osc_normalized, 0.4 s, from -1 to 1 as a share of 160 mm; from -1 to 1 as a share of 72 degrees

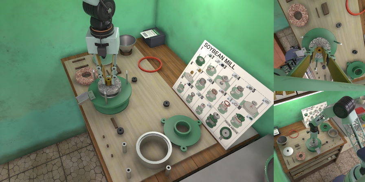R 668 250 167, 0 -1 -100, 88 -47 0, 27. Base. Camera 463 -462 835, 31 62 -72, 90 -44 0

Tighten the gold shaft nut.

[-0.003, 0.002, -0.004, 0.003, 0.003, -0.487, 0.85, 0.000, 0.000, 0.000]
